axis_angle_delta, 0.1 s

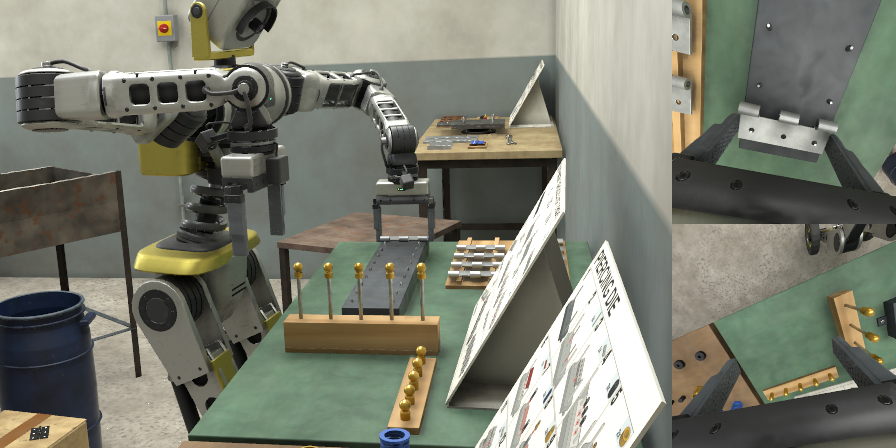R 312 -454 216, 0 0 -100, 0 100 0, 110. L 298 277 42, 0 0 -100, -99 -17 0, 101. Base. Camera 875 -1592 511, -36 91 -22, 93 36 -5

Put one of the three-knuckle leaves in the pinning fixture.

left rotation: -0.19 0.98 -0.04 0.2; gripper: 11.0
base: 0.0 0.0 0.0
